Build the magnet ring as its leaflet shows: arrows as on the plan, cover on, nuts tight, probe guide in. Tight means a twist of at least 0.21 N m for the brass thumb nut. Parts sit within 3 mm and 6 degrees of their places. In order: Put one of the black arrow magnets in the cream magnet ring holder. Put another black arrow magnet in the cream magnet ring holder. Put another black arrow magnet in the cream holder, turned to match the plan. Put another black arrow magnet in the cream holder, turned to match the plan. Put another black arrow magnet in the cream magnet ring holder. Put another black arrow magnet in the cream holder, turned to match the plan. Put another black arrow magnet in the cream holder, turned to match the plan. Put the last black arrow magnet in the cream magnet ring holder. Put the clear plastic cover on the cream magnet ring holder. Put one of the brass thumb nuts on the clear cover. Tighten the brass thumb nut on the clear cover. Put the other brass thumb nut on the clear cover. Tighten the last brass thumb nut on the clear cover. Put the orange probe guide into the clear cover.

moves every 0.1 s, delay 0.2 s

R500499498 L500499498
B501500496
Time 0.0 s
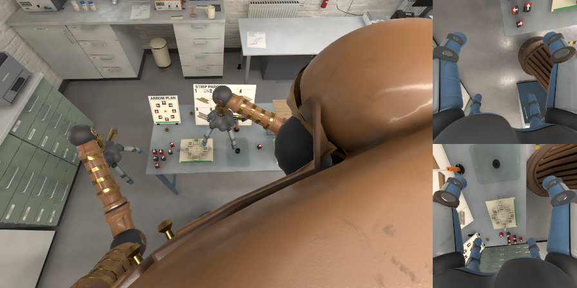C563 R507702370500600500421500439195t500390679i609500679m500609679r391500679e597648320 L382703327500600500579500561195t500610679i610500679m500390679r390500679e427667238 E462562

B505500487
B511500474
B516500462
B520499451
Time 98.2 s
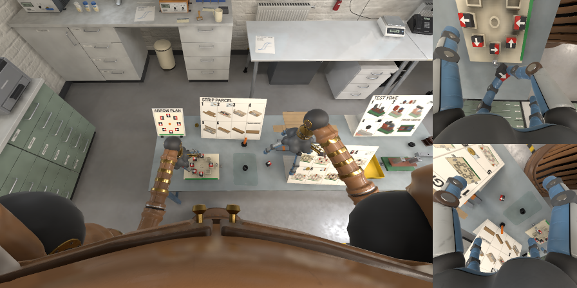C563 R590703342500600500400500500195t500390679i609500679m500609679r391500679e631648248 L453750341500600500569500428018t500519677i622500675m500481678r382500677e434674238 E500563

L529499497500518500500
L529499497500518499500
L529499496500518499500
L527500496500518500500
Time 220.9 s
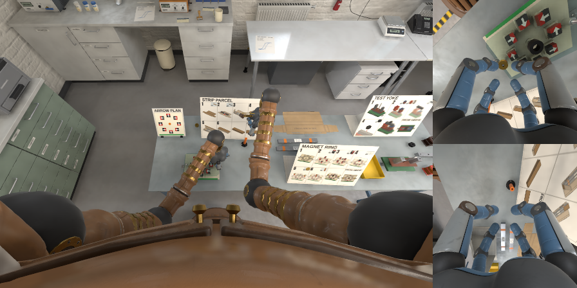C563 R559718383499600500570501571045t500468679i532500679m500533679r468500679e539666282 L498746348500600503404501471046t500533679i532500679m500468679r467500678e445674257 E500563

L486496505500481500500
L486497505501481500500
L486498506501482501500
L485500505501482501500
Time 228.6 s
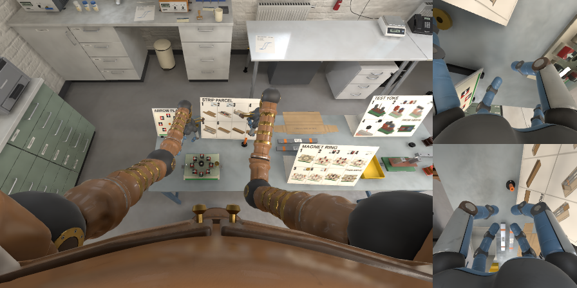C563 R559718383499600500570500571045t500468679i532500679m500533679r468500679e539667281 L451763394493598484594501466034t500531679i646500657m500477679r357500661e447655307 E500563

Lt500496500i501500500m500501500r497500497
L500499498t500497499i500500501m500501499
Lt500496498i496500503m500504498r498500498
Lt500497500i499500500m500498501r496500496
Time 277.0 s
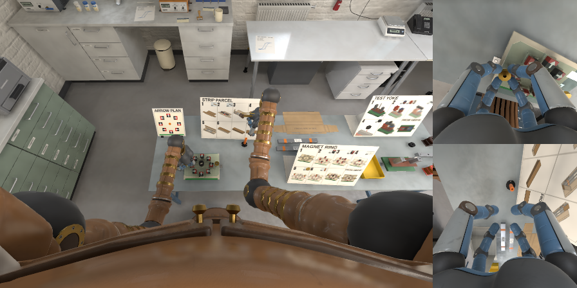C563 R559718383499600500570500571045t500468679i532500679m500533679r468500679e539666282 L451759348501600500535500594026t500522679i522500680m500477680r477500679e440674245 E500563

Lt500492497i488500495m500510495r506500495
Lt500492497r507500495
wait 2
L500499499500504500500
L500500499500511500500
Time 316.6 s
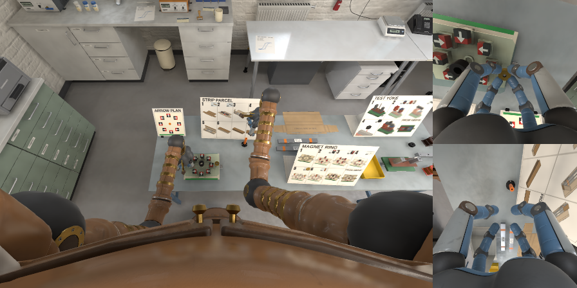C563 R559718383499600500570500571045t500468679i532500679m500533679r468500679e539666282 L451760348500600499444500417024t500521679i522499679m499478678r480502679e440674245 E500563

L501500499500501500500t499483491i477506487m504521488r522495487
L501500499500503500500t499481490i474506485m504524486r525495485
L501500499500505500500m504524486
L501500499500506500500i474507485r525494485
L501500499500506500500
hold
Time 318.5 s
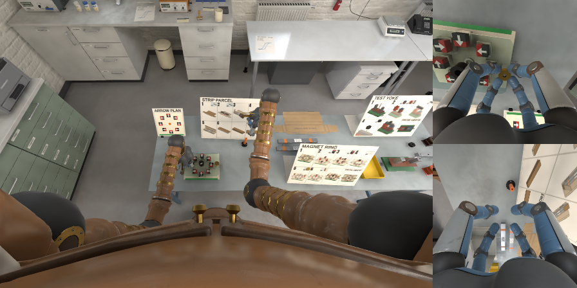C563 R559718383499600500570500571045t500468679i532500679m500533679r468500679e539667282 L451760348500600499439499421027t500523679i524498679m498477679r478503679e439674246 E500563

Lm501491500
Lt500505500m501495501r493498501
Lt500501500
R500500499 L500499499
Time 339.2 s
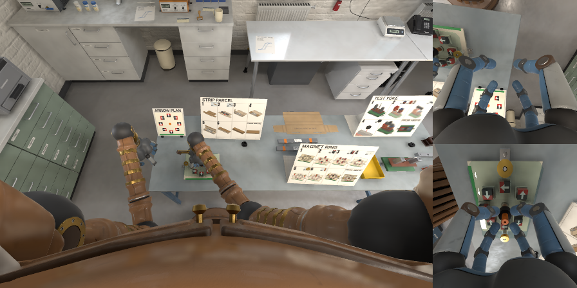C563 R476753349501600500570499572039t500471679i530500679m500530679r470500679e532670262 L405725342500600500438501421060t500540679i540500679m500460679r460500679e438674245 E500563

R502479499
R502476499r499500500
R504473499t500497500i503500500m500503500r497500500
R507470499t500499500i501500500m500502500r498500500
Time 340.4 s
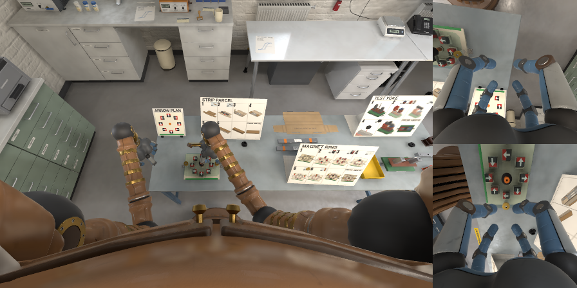C563 R498728347501600500570499572056t500462679i538500679m500538679r462500679e550673257 L405725342500600500438501421060t500540679i540500679m500460679r460500679e437674246 E500563

R538496495t500494500i506500500m500506500r494500500
R539497496t500499500i502500500m500501500r499500500
R538497497t500494500i506500500m500506500r494500500
R537496497t500499500i501500500m500502500r498500500e523499495
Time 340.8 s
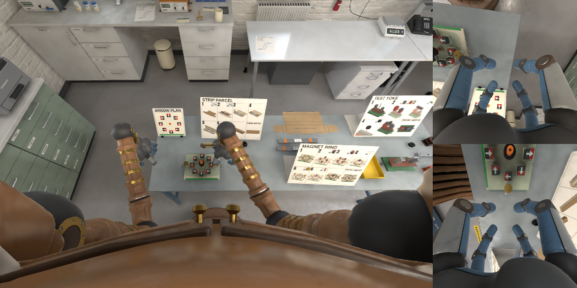C563 R515727346501600500570499572065t500458679i542500679m500542679r458500679e562674254 L404725342500600500438501421060t500540679i540500679m500460679r460500679e437674246 E500563

R537496496500501501500t500494500i506500500m500506500r494500500
R536497496t500499500i502500500m500501500r499500500
R536497496t500494500i506500500m500506500r494500500
R534496496t500499500i501500500m500501500r498500500
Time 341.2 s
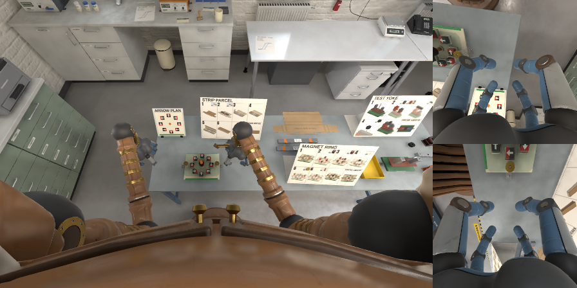C563 R529726345500600500570500571073t500453679i546500679m500546679r454500679e571674251 L404725342500600500438501421060t500540679i540500679m500460679r460500679e437674246 E500563

R530497497t500494500i506500500m500506500r494500500
R526497497t500499500i501500500m500501500r499500500
R523497497t500494500i506500500m500506500r494500500
R521498498t500499500i501500500m500502500r499500500e509499498
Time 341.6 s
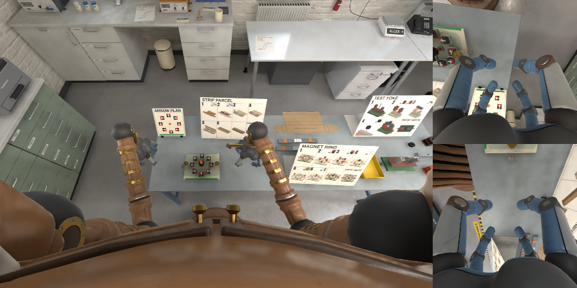C563 R543724344499600500570500571081t500449679i550500679m500550679r450500679e579673247 L404725342500600500438501421060t500540679i540500679m500460679r460500679e437674246 E500563

R516498498t500494500i506500500m500506500r494500500
R512498498t500499500i501500500m500501500r499500500
R509499498t500495500i506500500m500506500r494500500
R506499498t500496500
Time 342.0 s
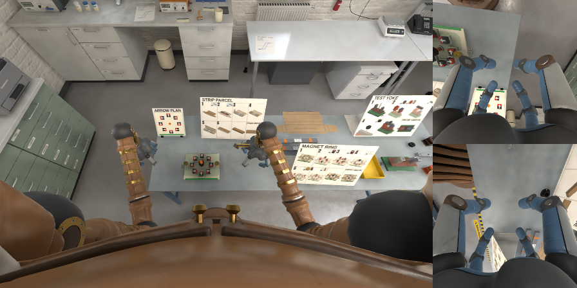C563 R552723343500600500570500571091t500444679i555500679m500555679r445500679e584672245 L404725343500600500438500421060t500540679i540500679m500460679r460500679e437674246 E500563

R503499499
hold
hold
hold
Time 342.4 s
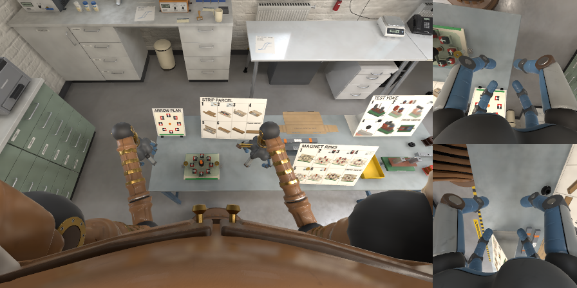C563 R554723343500600500570500571099t500440679i559500679m500559679r441500679e584672245 L404725343500600500438500421060t500540679i540500679m500460679r460500679e437674246 E500563

hold
hold
hold
R499500499
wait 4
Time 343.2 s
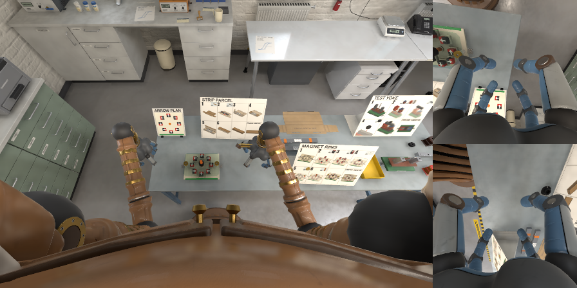C563 R553723343500600500570500571099t500440679i559500679m500559679r441500679e584672245 L404725342500600500438500421060t500540679i540500679m500460679r460500679e437674246 E500563

hold
hold
hold
hold
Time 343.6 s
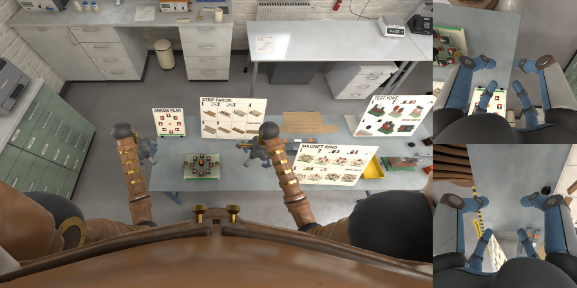C563 R553723343500600500570500571099t500440679i559500679m500559679r441500679e584672245 L404725342500600500438500421060t500540679i540500679m500460679r460500679e437674246 E500563

hold
hold
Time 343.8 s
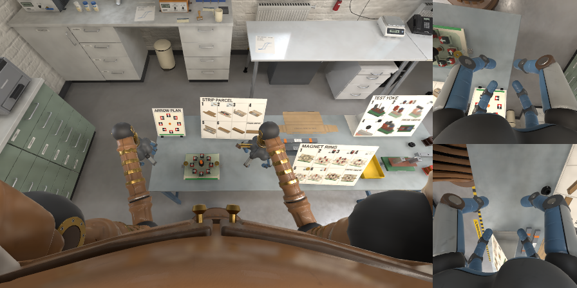C563 R553723343500600500570500571099t500440679i559500679m500559679r441500679e584672245 L404725342500600500438500421060t500540679i540500679m500460679r460500679e437674246 E500563

hold
hold
hold
hold
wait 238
done
